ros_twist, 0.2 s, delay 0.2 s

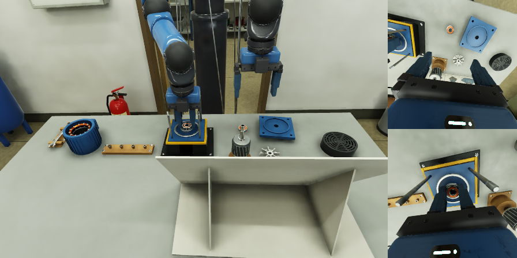R 463 -81 84, -6 0 -100, 2 100 0, 31. L 450 126 183, 0 0 -100, 0 100 0, 94. Camera 1042 -4 525, -78 -7 -63, -5 100 -6

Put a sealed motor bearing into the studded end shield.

right_twist: {linear: {x: 0.000, y: 0.000, z: 0.000}, angular: {x: 0.00, y: 0.00, z: 0.00}}
right_gripper: {position: 0.046}
left_twist: {linear: {x: 0.000, y: 0.000, z: 0.000}, angular: {x: 0.00, y: 0.00, z: 0.00}}
left_gripper: {position: 0.094}
